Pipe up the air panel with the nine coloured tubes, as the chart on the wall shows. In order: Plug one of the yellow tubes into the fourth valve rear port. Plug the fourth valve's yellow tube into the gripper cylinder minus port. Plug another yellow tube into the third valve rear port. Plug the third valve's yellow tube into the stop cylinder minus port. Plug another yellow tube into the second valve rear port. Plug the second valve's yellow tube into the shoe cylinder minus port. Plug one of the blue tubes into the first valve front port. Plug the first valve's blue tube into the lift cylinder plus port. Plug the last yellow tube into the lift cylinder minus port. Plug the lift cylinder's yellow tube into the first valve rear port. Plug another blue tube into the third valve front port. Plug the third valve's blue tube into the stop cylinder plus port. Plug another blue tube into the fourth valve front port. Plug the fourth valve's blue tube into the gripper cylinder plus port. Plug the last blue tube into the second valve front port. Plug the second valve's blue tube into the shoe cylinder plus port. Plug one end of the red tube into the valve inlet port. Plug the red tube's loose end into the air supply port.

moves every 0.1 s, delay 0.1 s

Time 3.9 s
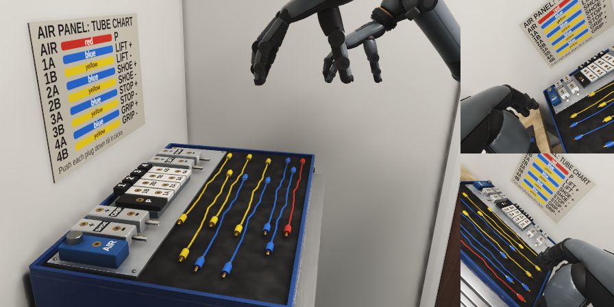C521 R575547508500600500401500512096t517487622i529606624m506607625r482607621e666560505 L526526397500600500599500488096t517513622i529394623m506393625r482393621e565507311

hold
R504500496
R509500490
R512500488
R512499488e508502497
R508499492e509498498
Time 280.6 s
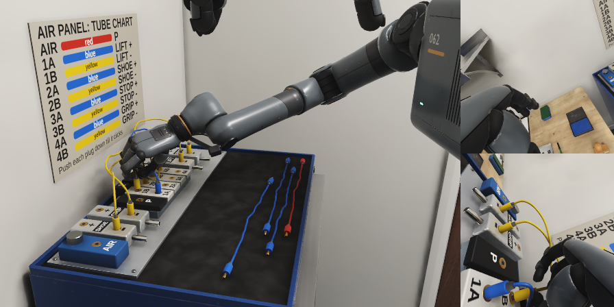C521 R444595471445582517434470431005t517531608i525562609m506544575r487540567e565554520 L510503329500600500600500498096t517513622i529394623m506393625r482393621e610484292

hold
R500499502t500504500i499495500
R499499503501500501500
Rt500504500i499495500
R500501500t500503500i499495500
R500502500t500503500i499495500
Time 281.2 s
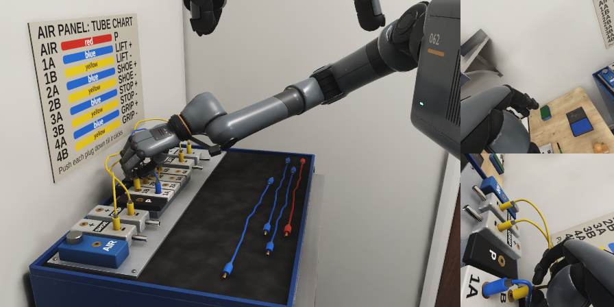C521 R444595472444581517435470430000t517535608i525557609m506544575r487540567e565554520 L510503329500600500600500498096t517513622i529394623m506393625r482393621e610484292

Rt500503500i499495500
Rt501501499i500498499
R500502501t501506497i499493496m500500498r500500498
Rt502511494i499489493m500500497r500500497
Rt503514493i499487492
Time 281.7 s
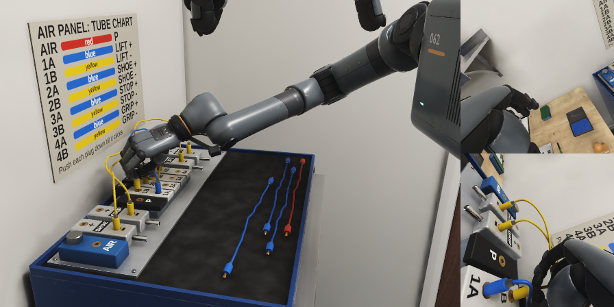C521 R444595472444581517435470430000t516536608i524553609m506544574r487540566e565554520 L510503329500600500600500498096t517513622i529394623m506393625r482393621e610484292

R500505500t503512494i499489493m500500497r500500497
R500508501i499490494m500500497r500500497
R500511501m500500497
R499513502t504512494i499489493m500500497r500500497
R499516503500500499500
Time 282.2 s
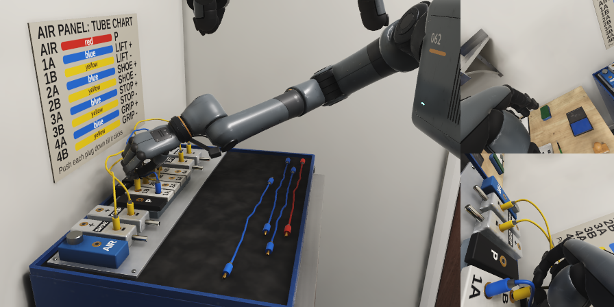C521 R444596471444581517435469430000t515538607i524552608m506544569r487540561e565555519 L510503329500600500600500498096t517513622i529394623m506393625r482393621e610484292

R499518503m500500497r500500497
R499518503
R499517503
R499517503m500500497r500501499
R499517503
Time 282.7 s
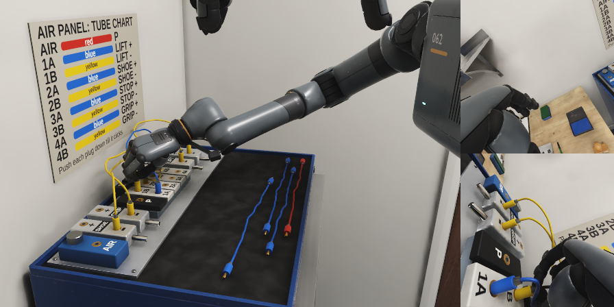C521 R444597471443580517436469430000t515539606i524552607m506544566r487540558e565556518 L511503329499600500600501498096t517513622i529394623m506393625r482393621e610484292

hold
Rm500501499r500501499
hold
R500513503
R500510503
R500506502
R500502502
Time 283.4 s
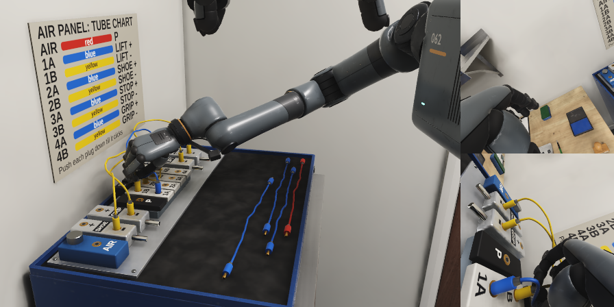C521 R444597471444581517435469430000t514539605i524552608m506545564r487542557e565556519 L510503329500600500600500498096t517513622i529394623m506393625r482393621e610484292

R500499501
R500497501
Rr500501499
Ri499489493
hold
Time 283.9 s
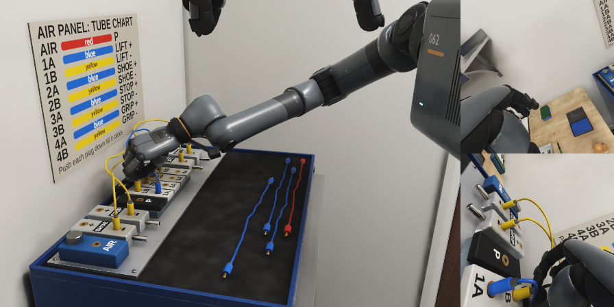C521 R444597471445581517435470430000t515539606i524551608m506545564r486543556e565555519 L510503329500600500600500498096t517513622i529394623m506393625r482393621e610484292

hold
Rt504509496i499491494r500500501
R501500501t503502498i500499497m500499505r500499505
R504498499t503494501i501508500m500501507r500500507
R509494496t502491502i501511501m500499510r500498509
R512489494499503498500t502491502i501511501m500499508r500498507
R514485492497506496500t501493501i500506501m500499504
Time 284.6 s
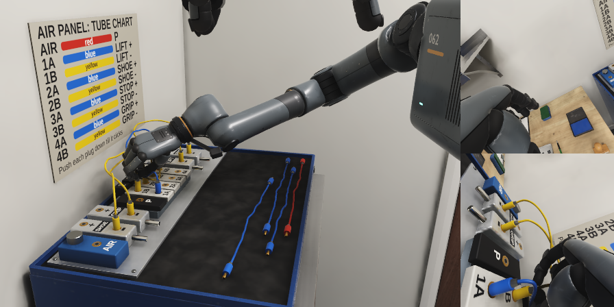C521 R445596471444581517435470430000t517535607i525557608m506545570r487542563e566555520 L509503329500600500600500498096t517513622i529394623m506393625r482393621e610484292

R517478489496510493500i500502500m500500502e501494504
R521474485495514490500t501498499i500499500
R525480476492517489500t500501499
R530491468489520488500t500502500
R532499462488521488500
